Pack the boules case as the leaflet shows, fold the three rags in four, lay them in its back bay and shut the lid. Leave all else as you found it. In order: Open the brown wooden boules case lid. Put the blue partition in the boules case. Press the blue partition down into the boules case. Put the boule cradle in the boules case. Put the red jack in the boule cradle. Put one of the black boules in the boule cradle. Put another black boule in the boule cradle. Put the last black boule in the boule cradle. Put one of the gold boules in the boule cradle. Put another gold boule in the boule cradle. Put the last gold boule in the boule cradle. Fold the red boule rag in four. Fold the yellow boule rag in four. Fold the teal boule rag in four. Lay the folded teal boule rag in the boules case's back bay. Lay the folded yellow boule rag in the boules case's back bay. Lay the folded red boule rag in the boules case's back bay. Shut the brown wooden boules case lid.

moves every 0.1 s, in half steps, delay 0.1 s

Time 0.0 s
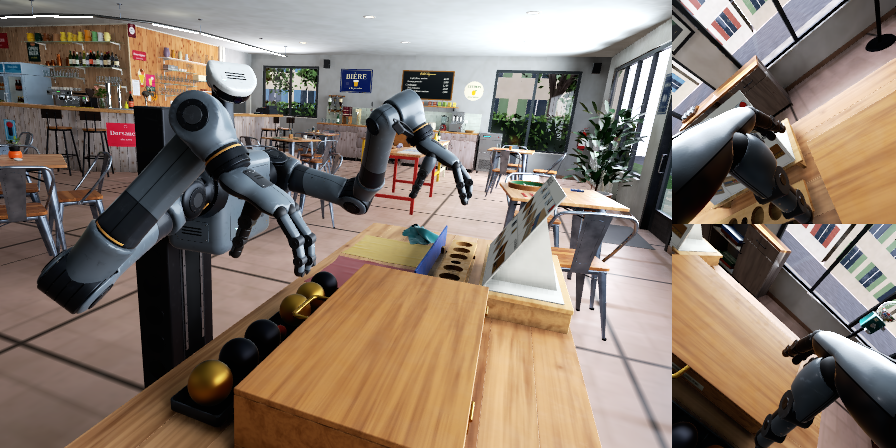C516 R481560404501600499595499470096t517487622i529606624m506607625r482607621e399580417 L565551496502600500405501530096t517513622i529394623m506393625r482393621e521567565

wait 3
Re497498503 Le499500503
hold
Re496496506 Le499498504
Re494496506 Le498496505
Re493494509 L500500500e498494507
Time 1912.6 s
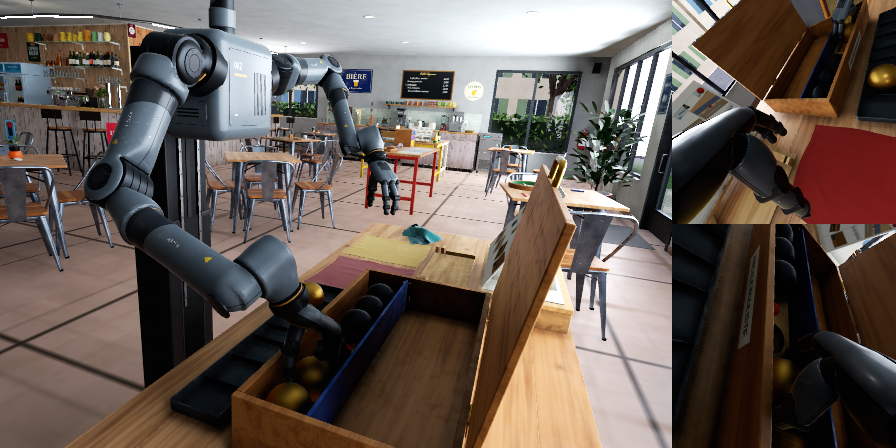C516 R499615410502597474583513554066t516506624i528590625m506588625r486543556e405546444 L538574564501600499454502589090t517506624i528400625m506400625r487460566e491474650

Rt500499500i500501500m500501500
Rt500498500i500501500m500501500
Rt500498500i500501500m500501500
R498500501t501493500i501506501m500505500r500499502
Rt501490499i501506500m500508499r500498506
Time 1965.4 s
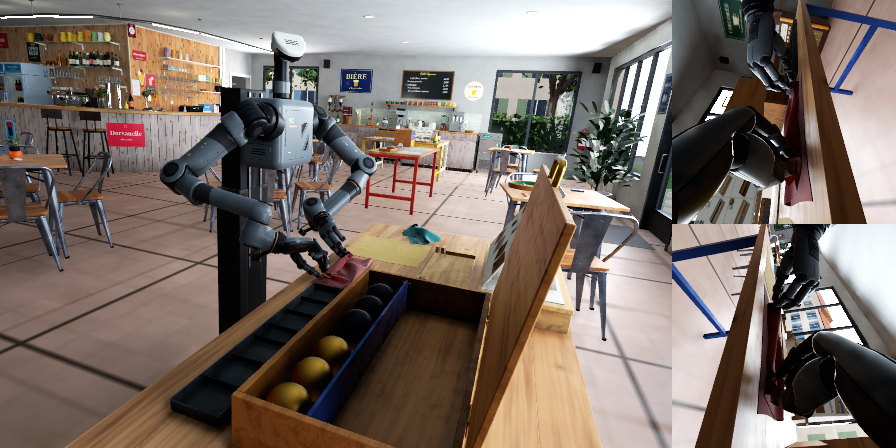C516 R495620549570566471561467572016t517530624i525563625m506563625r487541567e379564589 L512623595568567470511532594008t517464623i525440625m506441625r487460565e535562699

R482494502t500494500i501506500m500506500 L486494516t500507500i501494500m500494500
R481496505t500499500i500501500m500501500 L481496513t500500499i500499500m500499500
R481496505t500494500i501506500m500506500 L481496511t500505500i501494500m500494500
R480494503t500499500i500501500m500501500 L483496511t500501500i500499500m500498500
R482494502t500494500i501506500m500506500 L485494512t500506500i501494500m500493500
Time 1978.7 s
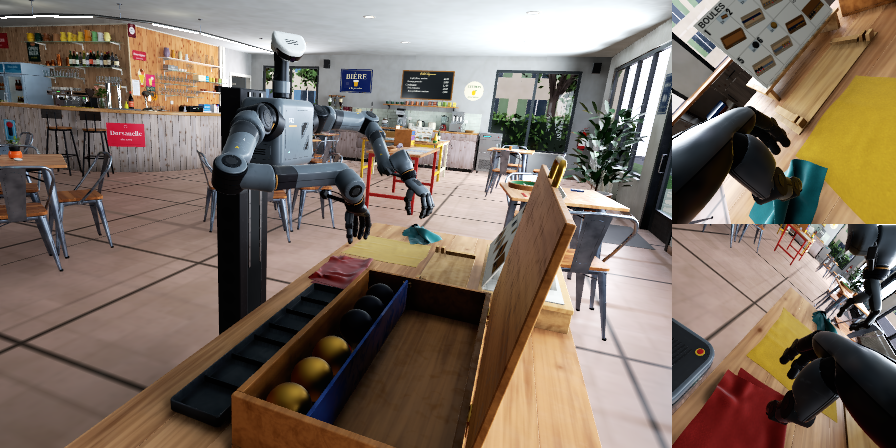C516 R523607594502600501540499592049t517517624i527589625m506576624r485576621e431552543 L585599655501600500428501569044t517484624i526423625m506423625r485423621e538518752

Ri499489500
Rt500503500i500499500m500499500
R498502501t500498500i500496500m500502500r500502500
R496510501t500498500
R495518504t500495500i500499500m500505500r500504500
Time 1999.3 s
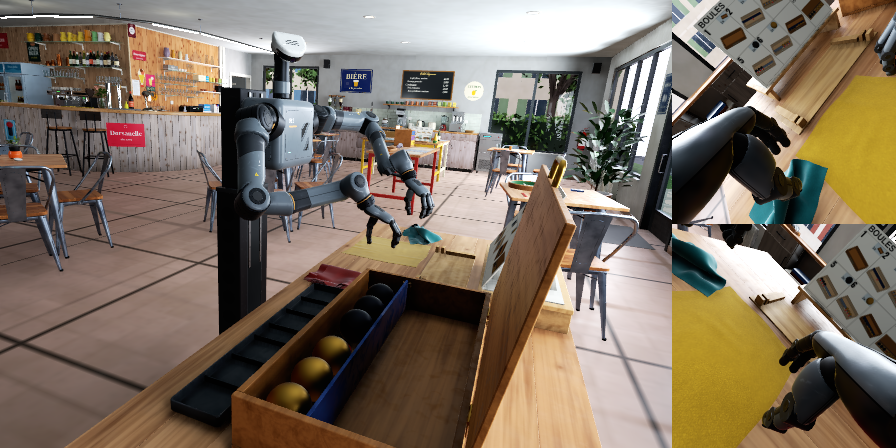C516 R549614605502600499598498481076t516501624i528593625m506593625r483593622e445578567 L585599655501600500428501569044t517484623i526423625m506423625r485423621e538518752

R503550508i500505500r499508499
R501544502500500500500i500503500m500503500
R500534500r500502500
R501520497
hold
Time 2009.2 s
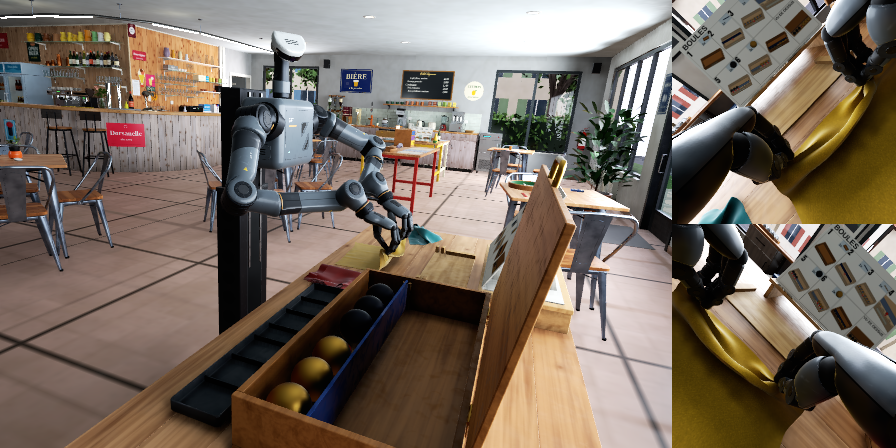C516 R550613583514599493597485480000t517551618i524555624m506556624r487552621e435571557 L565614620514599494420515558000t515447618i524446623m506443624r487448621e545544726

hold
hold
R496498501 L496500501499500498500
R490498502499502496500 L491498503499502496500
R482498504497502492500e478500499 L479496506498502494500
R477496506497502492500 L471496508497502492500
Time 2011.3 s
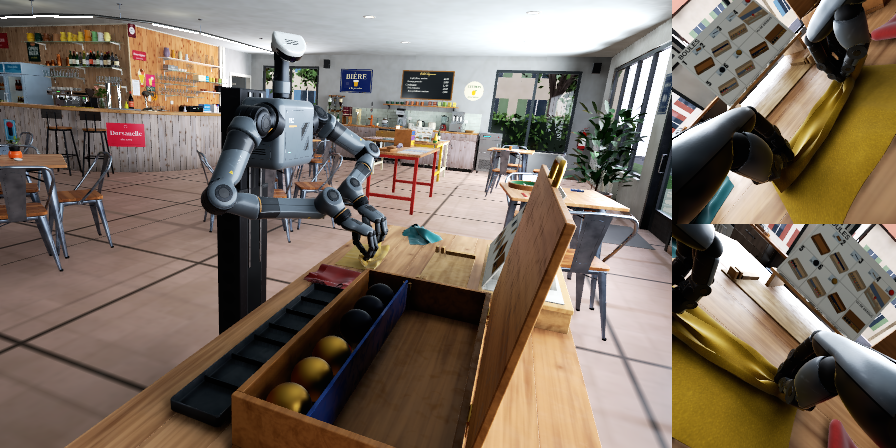C516 R533621587515599492595484472000t517551618i524555624m506556624r487552621e419574563 L543621628515599493426516565000t515447618i524446623m506443624r487448621e539551732

R498504501501500502500 L496506501501500504500
R500502500503500501500
L500500500
hold
hold
R496500501501500504500 L496500499501500504500
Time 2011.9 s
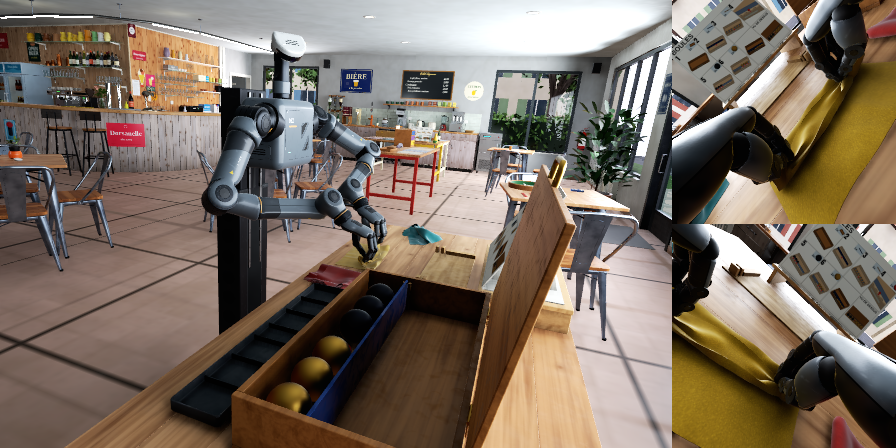C516 R533622587514599493595485472000t517551618i524555624m506556624r487552621e419574563 L543622628514599494425514565000t515447618i524446623m506443624r487448621e540550732

R494502502503500509500 L494502500503500509500
R491504503505500513500 L492502503507500512500
R489504504505500515500 L492504503507500512500
R491502503505500513500 L492504503505500513500
R494498502503500509500 L492502503504500511500t506481489
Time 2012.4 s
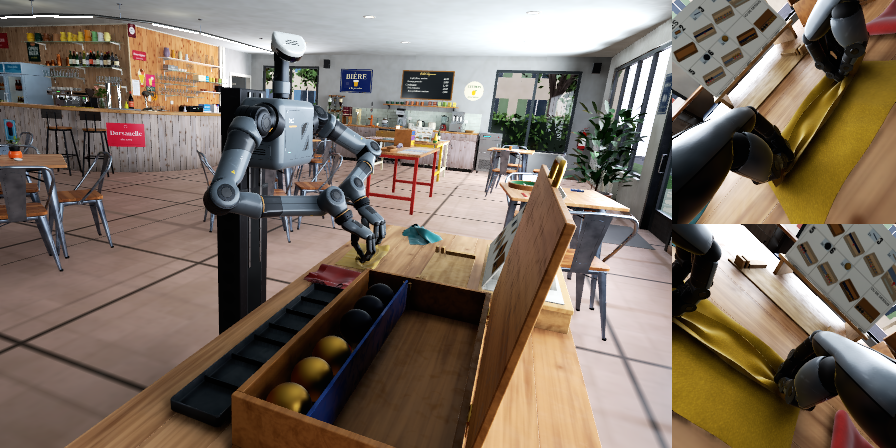C516 R530623588503600497596496471000t517551618i524555624m506556624r487552621e422573561 L540623628503600498424504565000t515447618i524446623m506443624r487448621e541549731

R496500501502500506500t503512494i499487494m500494497r500502500 L492500503t505489494i499512495m500507497r500498500
R494502502t501496502i500497499m500499500r500505500 L492500501t503505502i500502499m500502499r500495500
R492502503t500481505i501507501m500506501r499508500 L490502502t501520505i501492501m500494501r499492499
R492500503t500483505i500505501m500504501 L491502503t502518505i500495501m500497501r500495500
R492502503t501481504i501509501m500509501r499509500 L491502503t502521505i501491501m500492501r499492500
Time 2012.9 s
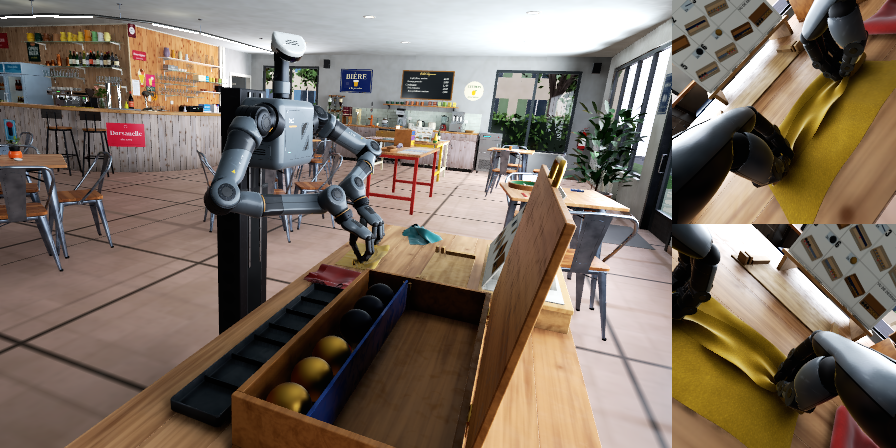C516 R529623589501600498596499471006t516537622i525560624m506560624r486559621e421573561 L538624629501600499424501565004t516461622i525441624m506440624r486441621e541549731

R491502503i501507500m500507500r499508500e494494496 L492502503t501513501i501492500m500493500r499491500
R489502504 L491502503t500508500
R486500503 L487502505t500503500
R481500505i500501500 L483500506r500499500
R477500506 L479500506
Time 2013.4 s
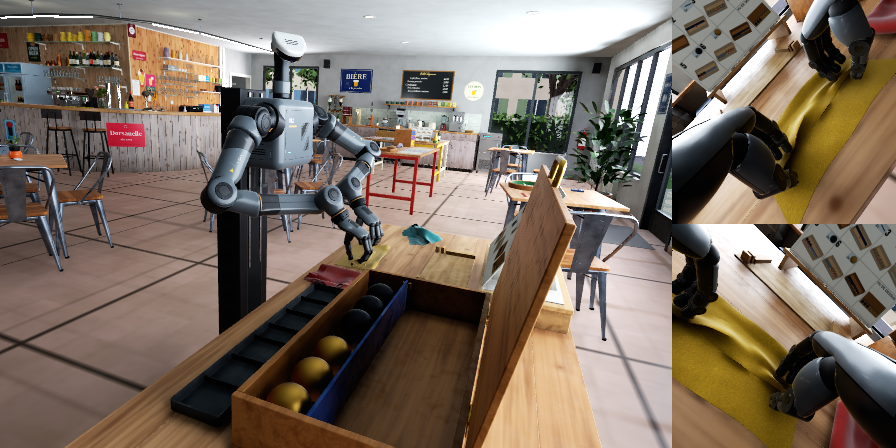C516 R525623590501600498596499471024t517527624i525567624m506567624r486567621e418571561 L535624630501600499424501565024t517474624i525433624m506433624r486432621e540550732

R475504507 L477502506e498502501
R475504507 L477502506
R477502506 L477502508
R477500508 L477500508
R477498508 L477500508
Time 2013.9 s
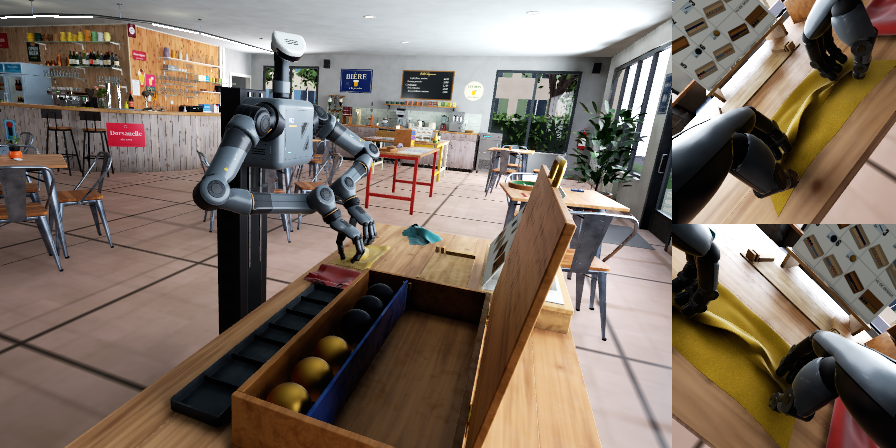C516 R519624592501600498596499471024t517527624i525567624m506567624r486567621e413570561 L529624632501600499424501565024t517474624i525433624m506433624r486432621e539552733

R477500506 L479500507
R477500506 L479500506
R478500510 L477498506
R476500511 L477498506
R476500509 L479500507
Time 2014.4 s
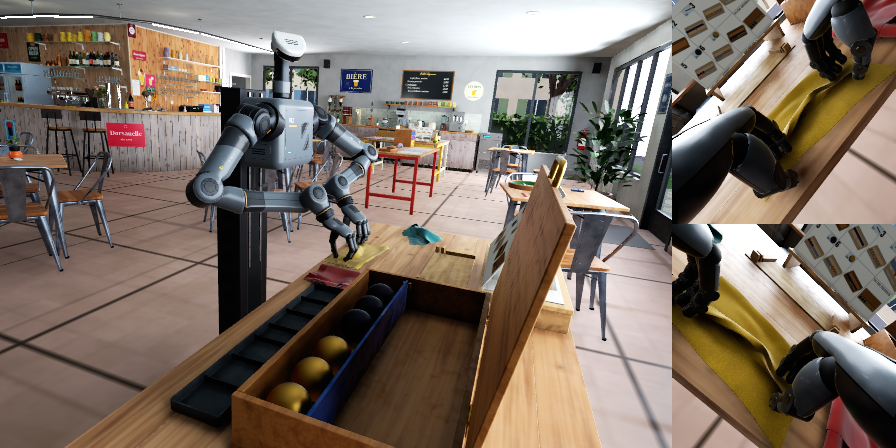C516 R513624594501600498596499471024t517527624i525567624m506567624r486567621e407568563 L523624634501600499424501565024t517474624i525433624m506433624r486432621e537554734

R476500509 L479502507e498504501
R475502507 L481502507e500502500
R481502505 L483500506
R487498505 L485498505
R492480503500496500500 L492488503500504500500
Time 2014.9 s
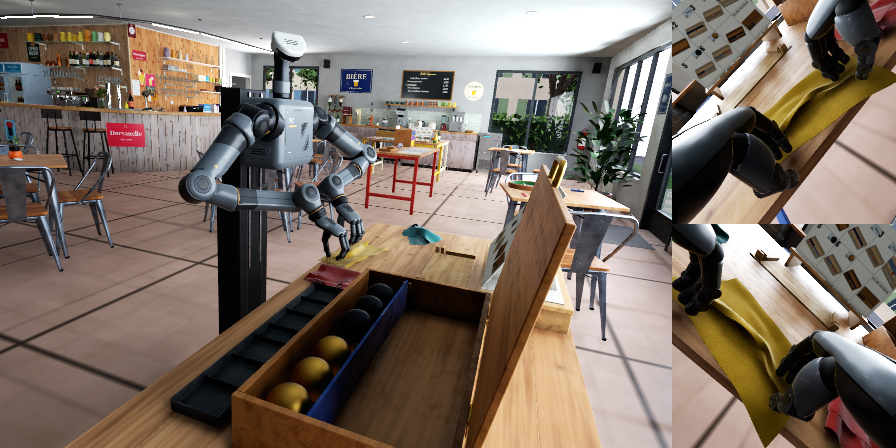C516 R507623596501600498596499471024t517527624i525567624m506567624r486567621e402566563 L518624636501600499424501565024t517474624i525433624m506433624r486432621e536555734

R496464501500490500500t500499499i500501500m500501500r500501500e499476475 L498472501500508500500i500499501m500499500
R504452499500484500500 L507458502500512500500
R511448496500480500500t500498500i500502500m500502500r500502500 L514450503500514500500t500502500i500498500m500498500r500499500
R516450492501478502500m500501500r500501500 L522448507500516500500m500499500
R517456494500478500500t500498500i500502500m500501500r500502500e502496495 L524454508500516500500t500502500m500498500r500498500e515444524
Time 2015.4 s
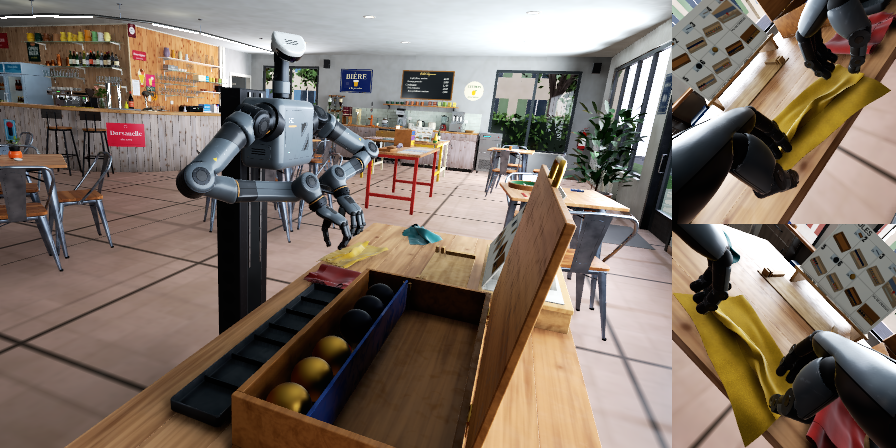C516 R509612595501600498599499486027t517525624i525569624m506569624r485569621e405559555 L520613637501600499432501573027t517475624i525431625m506431624r486432621e539547738

R520464501501482497500t500499500m500501500r500501500e478566574 L522466507500512500500i500499500m500499500
R511476500500488500500e463614651 L515478505500508500500
R502484493498492501500e477606672 L510482503500506500500
R499488492498494501500e498574652 L510484503500506500500
R502488495498492501500e517552624 L511484502501506502500t500501500r500499500
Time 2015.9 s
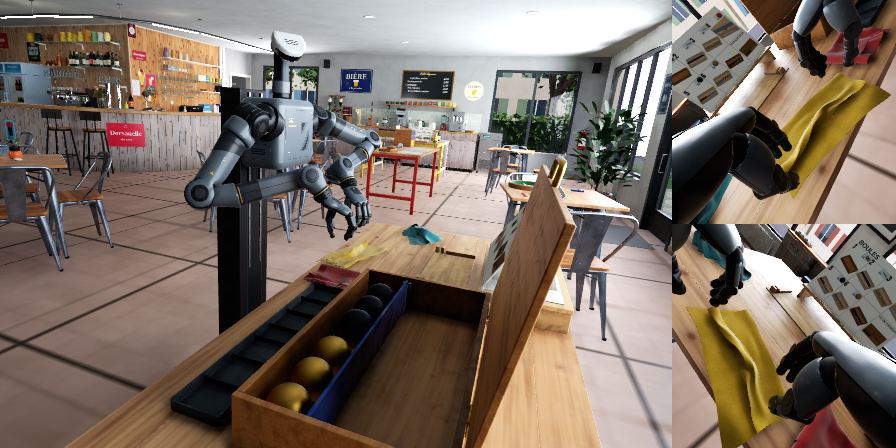C516 R511605594502600499600498497029t517524623i526570624m506570625r485570621e400579587 L524607638501600499438502579029t517476624i526431625m506430624r485430621e541538742

R505488496499492503500e527536592 L513482502500506500500
R505488496501492502500e527524563 L511484500500504500500
R503492497500496500500e515512531
L501498502
R500500500 L500500500
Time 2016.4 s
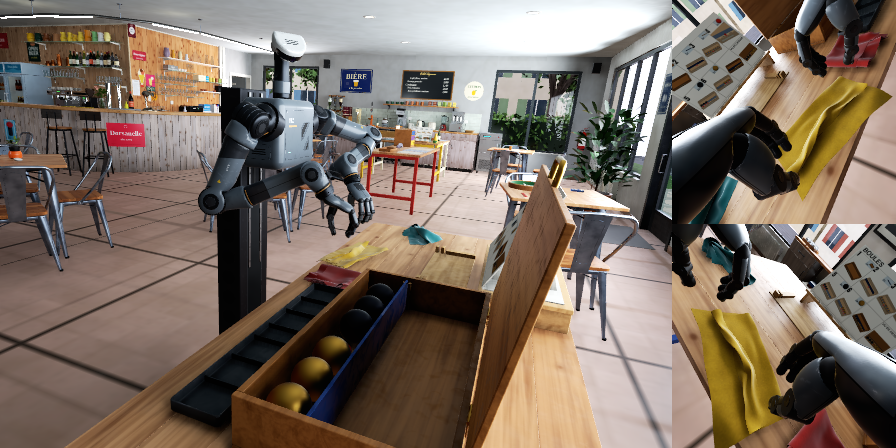C516 R512603593501600499600499503030t517524623i526570624m506570625r485570621e405585601 L526604638501600499441501581030t517476624i526431625m506430624r485429621e541535743

hold
R502502499 L501500497
R504502499500504500500 L506504494
R508504497500510500500 L514506486
R511508496500518500500 L523508477500498500500
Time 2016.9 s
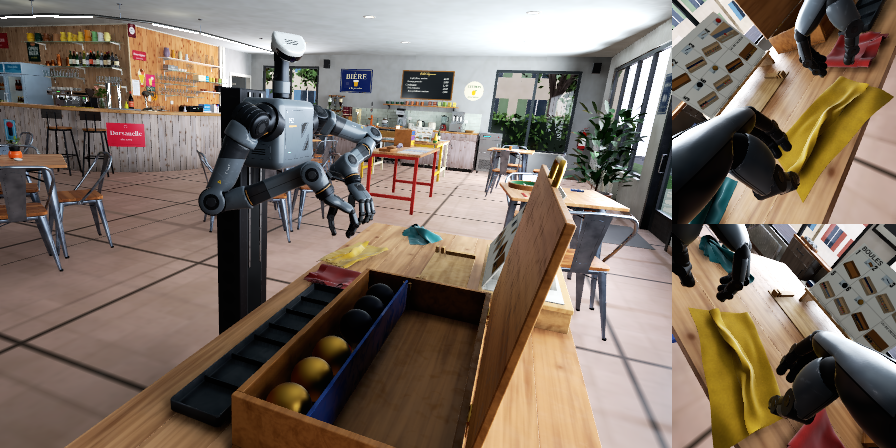C516 R513603593501600499600499499030t517524623i526570624m506570625r485570621e405585602 L528605637501600499441501581030t517476624i526431625m506430624r485429621e542535742

R513512495500522500500 L531510468500496500500
R514512493500524500500 L536512464500494500500
R516512492500524500500 L538512465500494500500
R518512491500524500500e516506503 L539514467
R519514493500524500500e513504489 L539514467499496498500
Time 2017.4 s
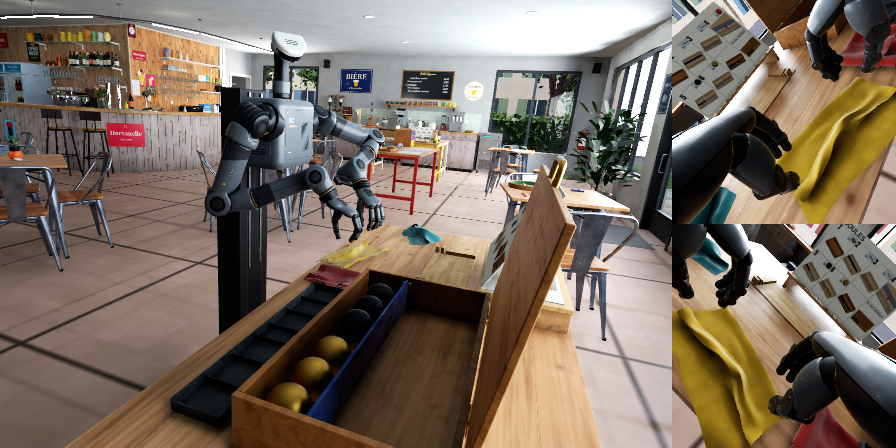C516 R517607591501600499597499478030t517524623i526570624m506570625r485570621e409587606 L537608628501600500437501578030t517476624i526431625m506430624r485429621e545538734

R518514491498526501500e514504493 L536514466500494500500
R516512492500526500500e514504493 L533516467
R516512492500524500500e513504489 L528522471499496498500
R514516491500522500500e512504493 L520528478
R511528494500518500500e506502494 L511536483498498501500
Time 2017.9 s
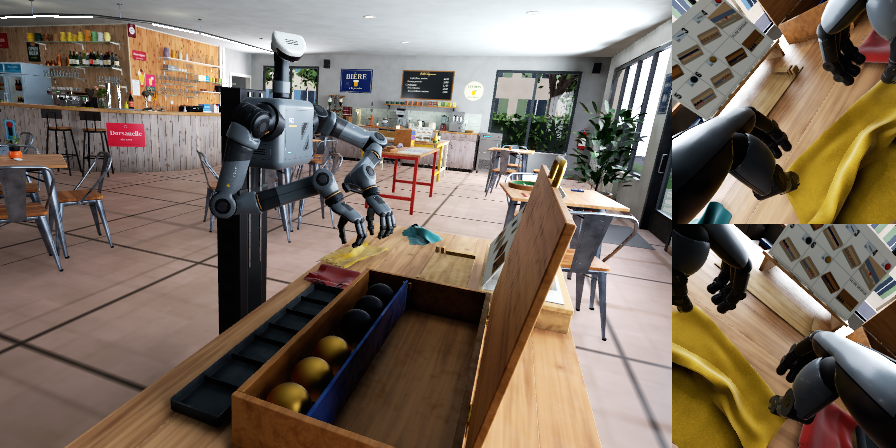C516 R521611589500600499590500456030t517524623i526570624m506570625r485570621e413588604 L545613620501600500434501575030t517476624i526431625m506430624r485429621e546541726

R508538497499514498500e499500496 L505542490
R504546499 L501540497
R499548498 L500536500
R499542498 L500530500
R499534498 L499524498e497508492
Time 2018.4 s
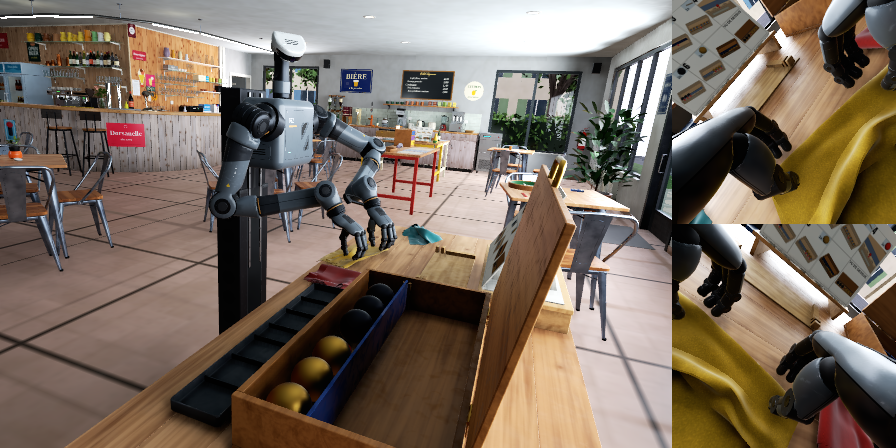C516 R522622588501600499587499451030t517524623i526570624m506570625r485570621e412588604 L546623618500600499434501575030t517476624i526431625m506430624r485429621e544547724

R500524500 L501518497
R502516499 L502512499
hold
R500508500 L501506502
hold
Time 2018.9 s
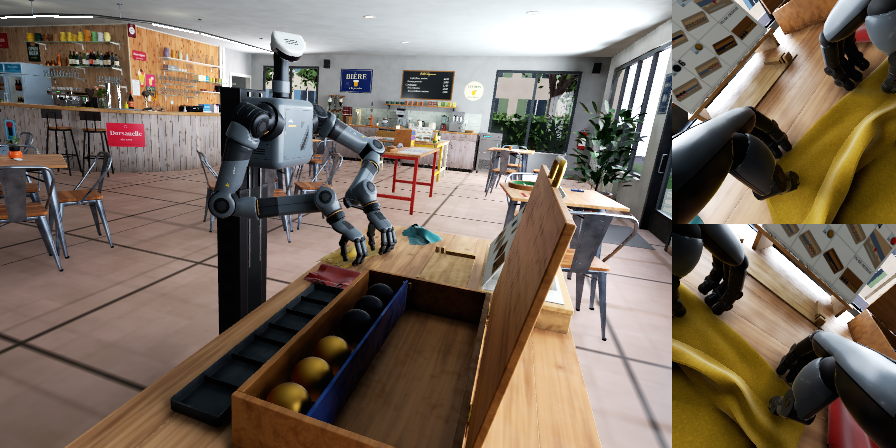C516 R523625588501600499587499451030t516523623i526570624m506570625r485570621e412587604 L546626618500600499434501575029t517476623i526431625m506430624r485429621e544547723

hold
R498508501r500498500 Lt500499500r500503500
R497508503t501510498i500495499m500497499r500495500 L499506503t501491498i500505499m500502499r501506500
R495508504t502522494i499488497m500494498 L495504504t502479494i499511497m500506498
R495506504t504533488i499482495m500490497 L496504506t504467488i499518495m500510497r500504500
R497506503t504529488i499484495m500491497r500497500 L497504503t504471487i499516494m500509497
R497502503i499488496m500492498r500496500 Lt502482492i499512496m500508498r500504500
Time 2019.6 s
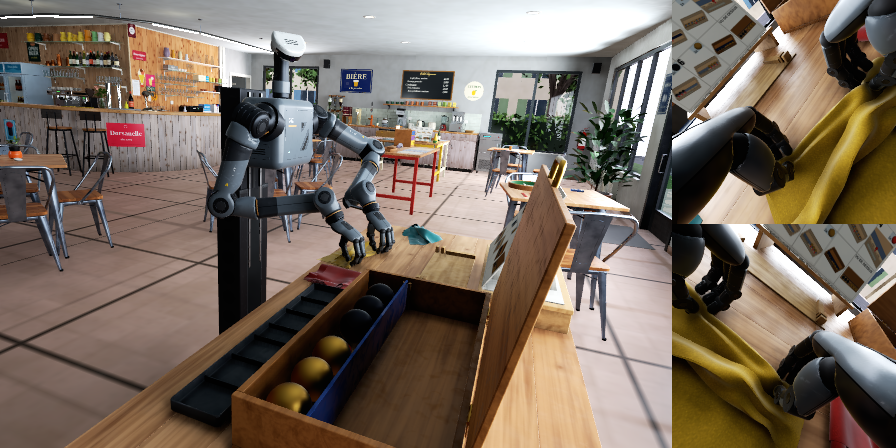C516 R522626589501600499587499451000t518544618i525559622m506563622r486565621e410587605 L545626619500600499434501575000t519452617i524443621m506438622r486436621e544548724

R495502504t503517492m500493498r500496500 L497500503i499511496m500506499r500504500
R498504505t503518491i499485495m500492498r500496500 L495500504t502487494i499512496m500505499r500505500
R496504506t503519491i499484494m500491497r500496500 Lt502486493i499514495m500505499r500504500
R493504505i499483494 L496502501t503485493i499515495m500506499r500504500
R493504505t503520490m500491497r500497500 L497502503t503484492m500506499r500503500
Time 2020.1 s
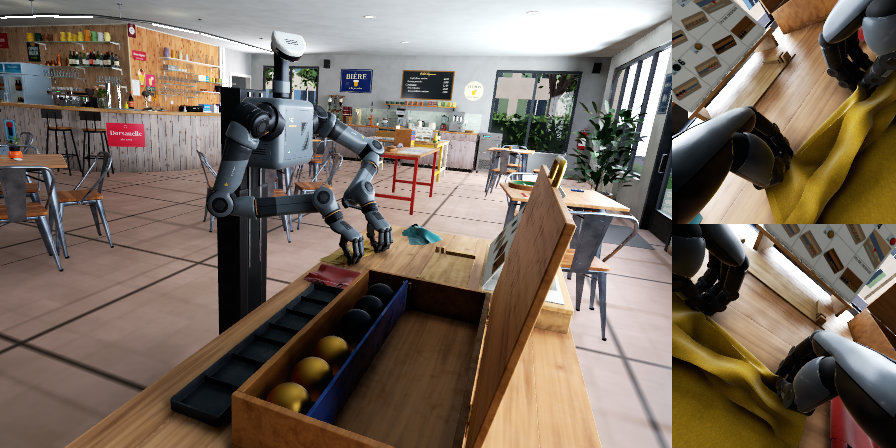C516 R521625590501600499587498450000t518546618i525560623m506560623r486559621e409587605 L544626619501600499434501575000t517450617i524443623m506444622r486442621e543548724

R495504504i498481493m500491497 L497502503t504483491i499516493m500506498r500503500
R495506504t503521489m500490496r500498500 L498504505t504482491i499518493m500507498r500503500
R493506505i498480492r500498500 L496504506t504482490r500503500
Rm500490496 Lm500507497
Rt503522488 Lt504480489i498519492m500508497r500502500
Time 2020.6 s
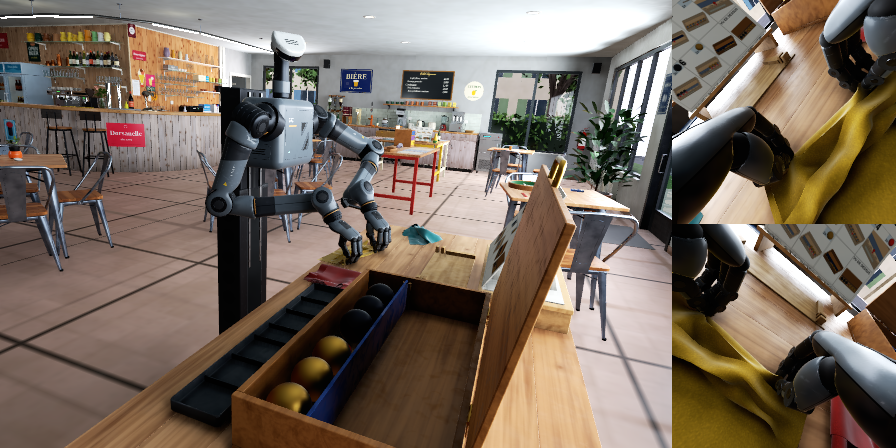C516 R520625590502600498587498450000t518546619i525560624m506559624r487556621e408586606 L543626620501600499434501575000t517450618i524444624m506445623r487446621e543548725

Rr500499500 Lr500502500
Ri498479492
Rr500499500 Lt505479488i498519491m500509496r500502500
Rt503523488m500490496
Rm500489495r500499500
Ri498479491r500499500
Rt504524487i498478491
Rr500499500
R497506499
R499500498m500489495r500499500 L502498499
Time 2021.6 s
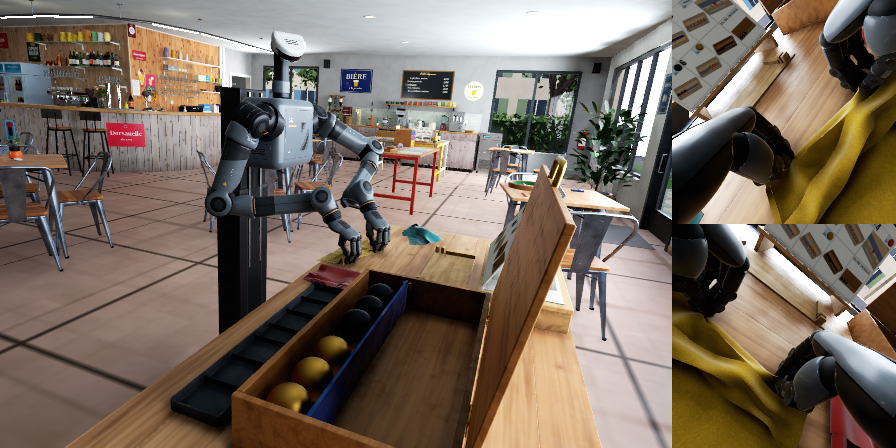C516 R520625590502600499587498451000t518546620i525560625m506558624r487553621e408586606 L543626620501600499434502575000t517450619i524445624m506446623r487450621e543548725

R501490497 L502488499
R505472496t504525487 L504470499
R507456495500498500500 L504456499500498500500
R509450497500494500500t504525486m500488494r500499500 L503450501502494499500e511474502
R509450497499488503500t504525486i498477490 L499450504502490499500e511474500
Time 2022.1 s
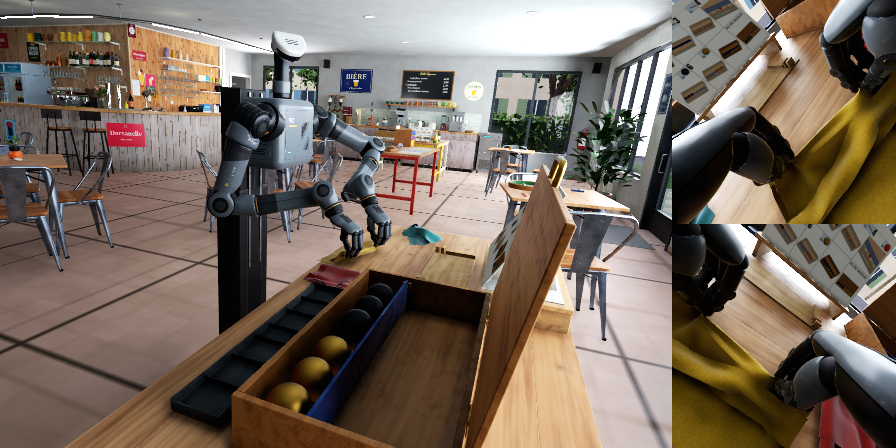C516 R521617590501600499588498452000t518546620i525560625m506558625r487552621e411587604 L544617620501600499433501574000t516450619i524445624m506446623r487450621e545544726

R511450496499486503500 L497448503500488500500e508478505
R512450498500488500500 L497448503500488500500e508480504
R512450498500488500500 L498450505500488500500e507480502
R512448498500488500500 L497452503500488500500i498519491
R512446498500488500500 L496452501500488500500
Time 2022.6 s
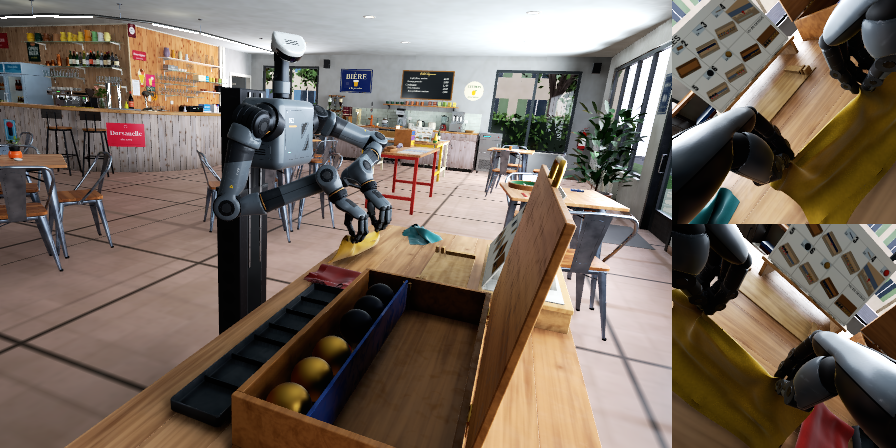C516 R524604589500600498593499463000t518546620i525560625m506557625r487552621e418589599 L543604621501600499425501566000t516450619i524445624m506446623r487450621e547539726

R509446497500488500500 L494450502502488499500
R509448497500488500500 L495452504502490499500
R510450498502488499500 L496456506500490500500
R510458498501490502500 L498462505500490500500
R510468498501492502500 L498468505500492500500
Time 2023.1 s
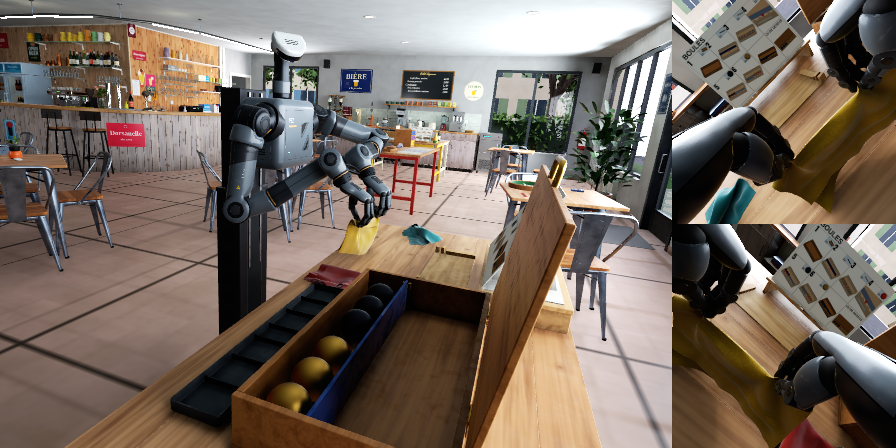C516 R527590588501600498596499473000t518546620i525560625m506557625r487552621e427590594 L542592622501600499418501558000t516450619i524445624m506446623r487450621e548535726

R508478499500494500500 L499476503e505482496
R504486501500496500500 L499484503500496500500e504486499
R501492502 L499492503
hold
R500500500
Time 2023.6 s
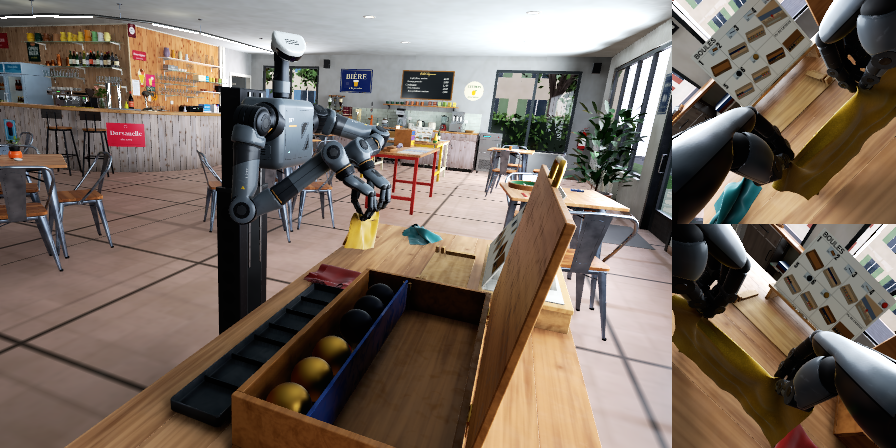C516 R528587588500600499597499476000t518546620i525560625m506557625r487552621e431589593 L542588623501600499417501555000t516450619i524445624m506446623r487450621e548533726

L500500500
hold
hold
hold
hold
hold
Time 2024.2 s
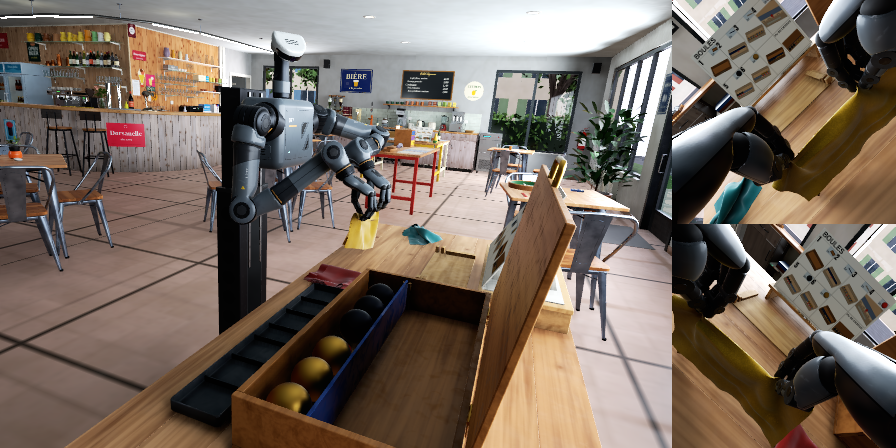C516 R528587588500600499597499476000t518546620i525560625m506557625r487552621e431589593 L542588623501600499417501555000t516450619i524445624m506446623r487450621e548533726

hold
R508498497 L508498499
R517498494 L520496497
R531498491 L533496492
R543496489 L543496489
R550494486 L548494487
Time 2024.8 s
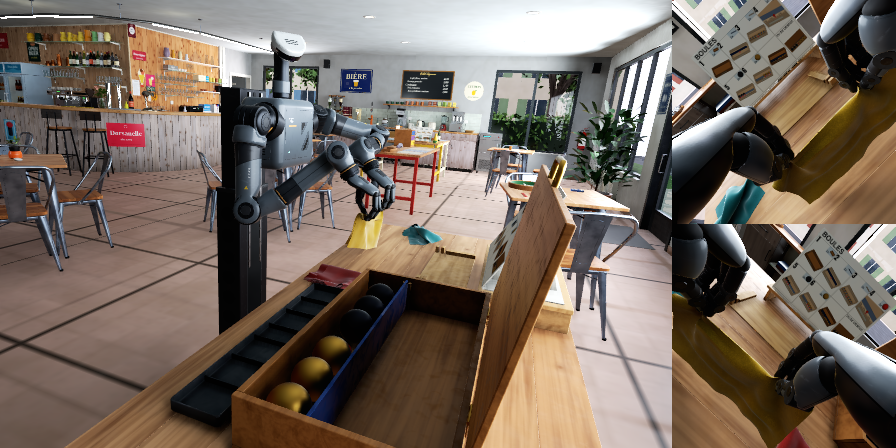C516 R534586587500600499597499476000t518546620i525560625m506557625r487552621e437589592 L548587621501600499417501556000t516450619i524445624m506446623r487450621e549532726

R552494485 L553492487
R553494483 L552492485
R553496483 L550492486
R552496485 L553494487500500500500e505488490
R550494486 L553496487e505488490
